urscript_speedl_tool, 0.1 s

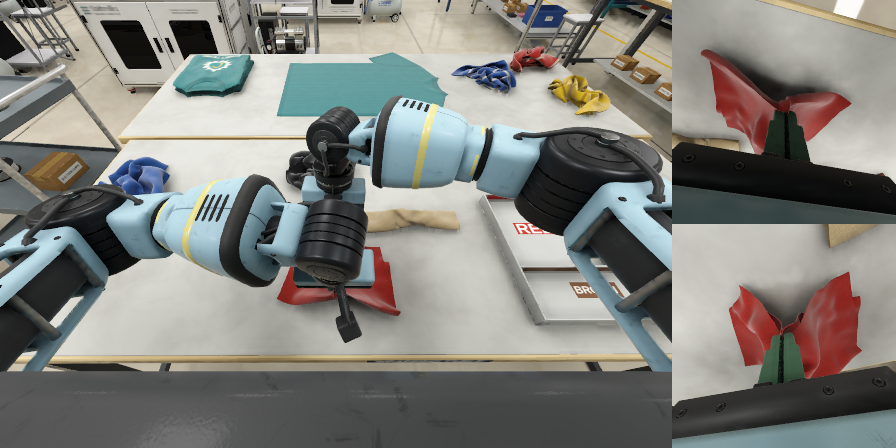R -5 441 322, -1 98 -18, 100 0 -6, 3. L -2 437 204, 0 98 22, -100 0 1, 2. Base. Head 0 52. Camera 1359, 0 79 62, 100 0 0

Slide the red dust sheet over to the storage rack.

speedl(in_tool([-0.024, 0.004, -0.126, 0.00, 0.01, -0.07]), a=5) # right
rq_move(255) # right
speedl(in_tool([-0.023, -0.005, -0.130, 0.00, 0.00, 0.00]), a=5) # left
rq_move(255) # left
set_base([0.000, 0.000, 0.00])
set_head([0.00, 0.00])
